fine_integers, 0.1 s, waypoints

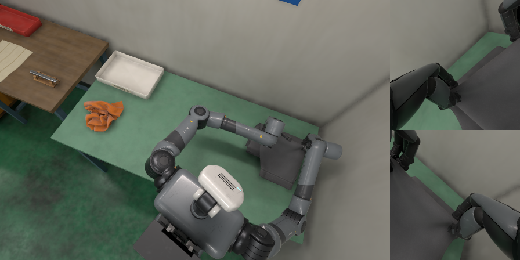R 689 -263 134, -4 -1 -100, 93 36 -4, 4, tips 17 31 124, 24 52 125, 6 51 126, -13 49 121. L 646 -65 134, -5 -1 -100, -99 -16 5, 3, tips 16 -34 123, 24 -53 125, 6 -53 125, -13 -49 122. Base. Camera -54 14 1162, 39 21 -90, 60 -79 8
68895,-26287,13398,-17638,-25629,504,375,1686,3121,12376,2388,5172,12496,560,5120,12591,-1275,4912,12129,64580,-6519,13402,23613,-20079,-537,279,1629,-3384,12318,2402,-5318,12495,560,-5307,12480,-1271,-4882,12157,0,0,0

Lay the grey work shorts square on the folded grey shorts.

70965,-25749,11544,-17723,-25691,306,0,2045,6132,11114,2292,3412,11685,560,3932,11977,-1225,4783,12069,66653,-5957,11519,23685,-20165,-393,46,2001,-6266,11112,2218,-3589,11711,560,-4401,12040,-1276,-4779,12077,-1,0,3
